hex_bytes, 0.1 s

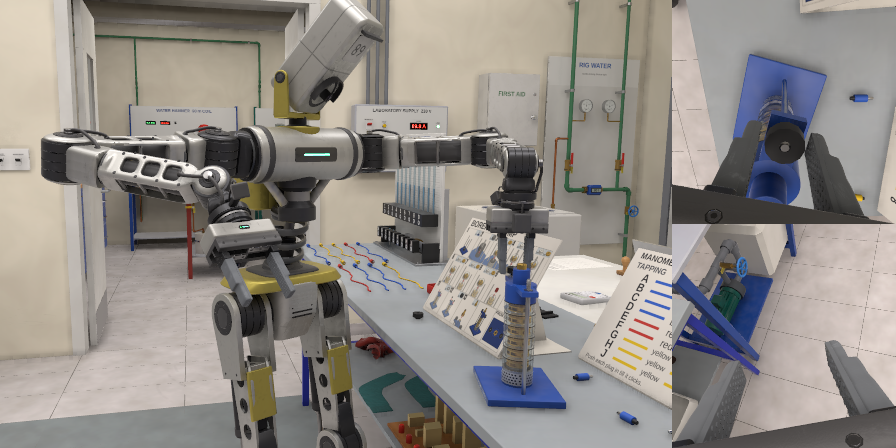R -102 218 862, 47 69 -55, -77 0 -64, 65. L 358 243 1170, 0 100 0, 100 0 -4, 37. Base. Camera 476, 0 13 99, 100 -1 0

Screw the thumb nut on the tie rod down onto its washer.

8008008008008008006858017FC7FB8067FC567AA2800800800
